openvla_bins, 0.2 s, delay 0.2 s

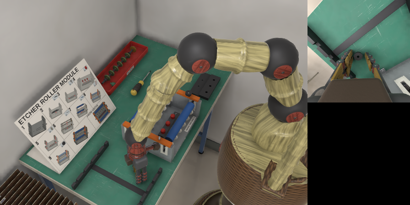R -65 299 1354, -1 64 76, -44 -69 58, 44. Base. Camera 1232, 0 -65 -76

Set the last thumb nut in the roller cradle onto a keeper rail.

128 128 128 128 128 128 35 128 128 128
